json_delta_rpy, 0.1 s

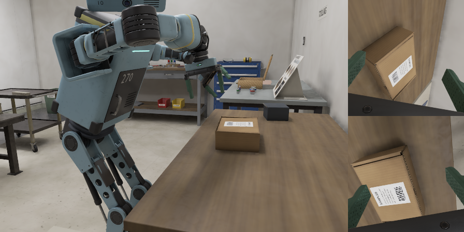R 466 -106 218, 21 0 -98, -98 -1 -21, 108. L 470 216 202, 70 -34 -63, 57 -27 78, 110. Base. Camera 686 -1149 378, -31 92 -23, 95 32 -1

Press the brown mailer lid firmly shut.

{"done": true}
